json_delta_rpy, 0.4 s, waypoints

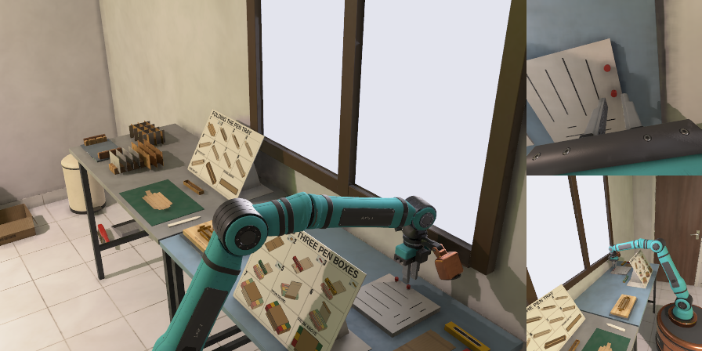R 872 28 65, -1 0 -100, 97 25 0, 24. Base. Camera -24 -1205 1115, 29 85 -43, 94 -34 -2

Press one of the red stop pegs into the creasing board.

{"arm": {"position": {"x": -0.3, "y": 0.7, "z": -4.9}, "rotation": {"roll": -0.1, "pitch": -0.1, "yaw": 0.0}}}
